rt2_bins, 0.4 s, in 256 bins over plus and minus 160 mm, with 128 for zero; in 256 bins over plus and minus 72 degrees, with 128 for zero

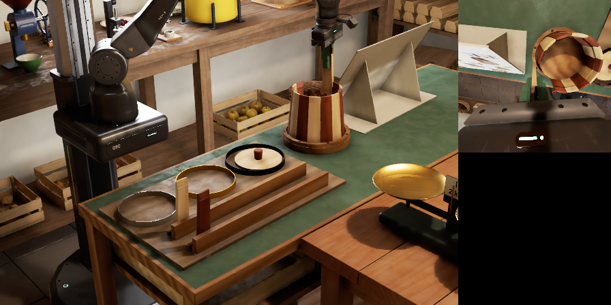R 483 514 226, -2 7 -100, 24 -97 -7, 9. Base. Camera 1838 -976 936, -70 56 -45, 64 77 -4

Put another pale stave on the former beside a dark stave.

0 134 130 91 128 128 128 255 128 128 128
